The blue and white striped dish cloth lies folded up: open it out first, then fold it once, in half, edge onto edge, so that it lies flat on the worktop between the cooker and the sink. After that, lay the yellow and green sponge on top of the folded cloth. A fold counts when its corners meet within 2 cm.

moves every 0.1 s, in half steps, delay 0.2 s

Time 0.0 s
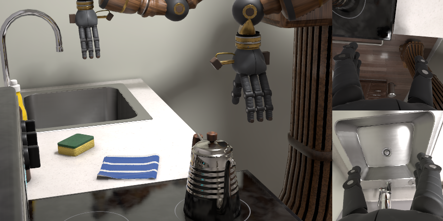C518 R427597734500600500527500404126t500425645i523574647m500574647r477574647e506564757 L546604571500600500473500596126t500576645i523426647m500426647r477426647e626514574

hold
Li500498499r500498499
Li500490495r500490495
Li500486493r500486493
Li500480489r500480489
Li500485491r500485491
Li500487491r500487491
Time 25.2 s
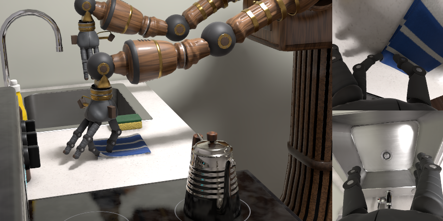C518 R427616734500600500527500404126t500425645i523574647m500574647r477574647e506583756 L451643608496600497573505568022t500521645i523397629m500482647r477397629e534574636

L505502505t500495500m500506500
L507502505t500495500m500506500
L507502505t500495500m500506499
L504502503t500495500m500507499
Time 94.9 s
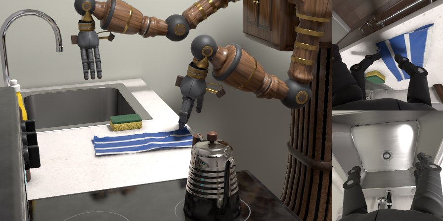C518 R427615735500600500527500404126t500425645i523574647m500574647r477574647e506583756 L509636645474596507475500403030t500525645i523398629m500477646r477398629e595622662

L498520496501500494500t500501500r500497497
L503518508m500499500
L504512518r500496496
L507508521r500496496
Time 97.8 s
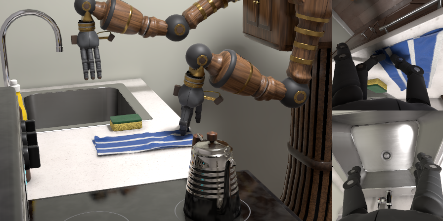C518 R427616734500600500527500404126t500425645i523574647m500574647r477574647e506583756 L509644647481598509474503403010t500515643i523407637m500488645r477408638e595622665

Li500497497
L500498500t500502501m500499501r500496497
L502488500499500504500r500497497
L500478500499500508500i500499499
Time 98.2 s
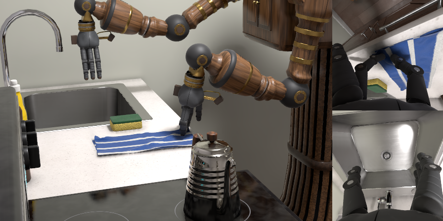C518 R427616734500600500527500404126t500425645i523574647m500574647r477574647e506583756 L509644647481598509474503403011t500515644i523402633m500487646r477402634e595622666

L492468499499500508500t500504501i500497497m500495500r500496496
L483460494499500508500t500505501m500494500r500496496
L479468493499500508500r500496496
L485486496t500503500
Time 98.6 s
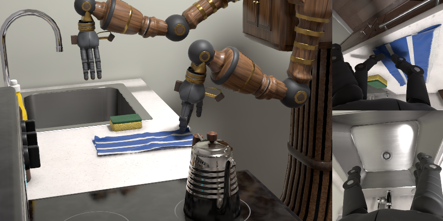C518 R427616734500600500527500404126t500425645i523574647m500574647r477574647e506583756 L508639647477597508474502403015t500517644i523400631m500485647r477403634e595622666

hold
hold
L477494495502482498500t500502500m500499500
L450490488503462494500t500510500m500490500r500496497
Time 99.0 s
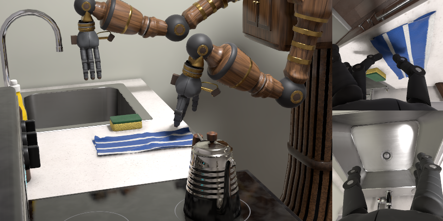C518 R427616734500600500527500404126t500425645i523574647m500574647r477574647e506583756 L505635646473596507474500403024t500521645i523398629m500480647r477403634e592621664

L430490485505450489500t500518500m500482500
L421490484505444489500
L421488482505442489500r500496496
L421488482505442489500
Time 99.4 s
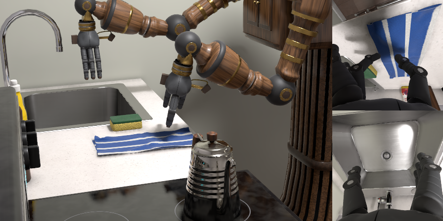C518 R427615734500600500527500404126t500425645i523574647m500574647r477574647e506583756 L496634644476597504498503400039t500529645i523398629m500472647r477402633e581618664

L417496480505442489500r500496497
L415506478505442489500
L419512480504448487500
L423514481504454487500r500499499
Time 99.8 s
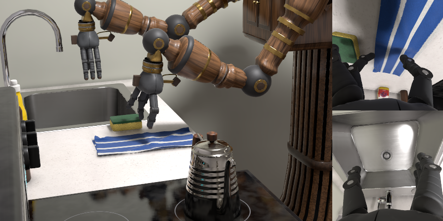C518 R427615734500600500527500404126t500425645i523574647m500574647r477574647e506583756 L478632640485599498542505409059t500539645i523398629m500462647r477401632e562609661

L431514482505458489500
L440514485505462491500
L450516490503470494500
L463522497502482498500
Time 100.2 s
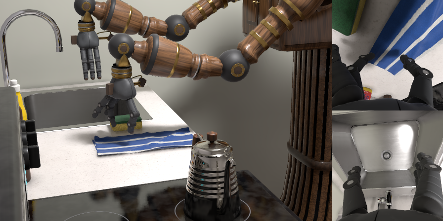C518 R427616734500600500527500404126t500425645i523574647m500574647r477574647e506583756 L461635635496600498572501431060t500539645i523398629m500462647r477397629e545595655

L476526503502492500500
L487524506
L493516505
L496512502
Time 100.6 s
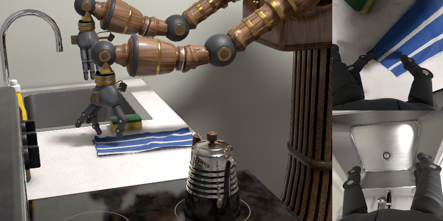C518 R427616734500600500527500404126t500425645i523574647m500574647r477574647e506583756 L452640635501600500582499443060t500539645i523398629m500462647r477398629e536583651

L498508502
hold
hold
L502500500
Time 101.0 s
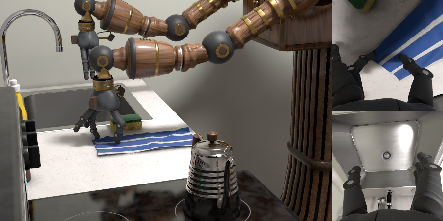C518 R427616734500600500527500404126t500425645i523574647m500574647r477574647e506583756 L451643635500600500582500443060t500539645i523398629m500462646r477398629e535582651

hold
hold
hold
hold
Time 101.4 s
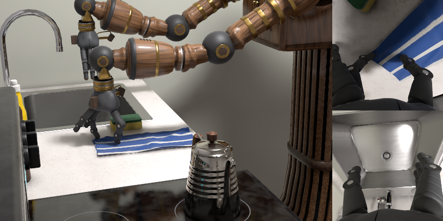C518 R427616734500600500527500404126t500425645i523574647m500574647r477574647e506583756 L451643635500600500582500443060t500539645i523398629m500462646r477398629e535582651

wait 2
L502476502500498500500t500507500m500492500
L503452506502496500500t500515500m500481500
L506442517508486499500t500523500m500476500
L512442533514476498500m500480500
L516450544518466498500t500516500
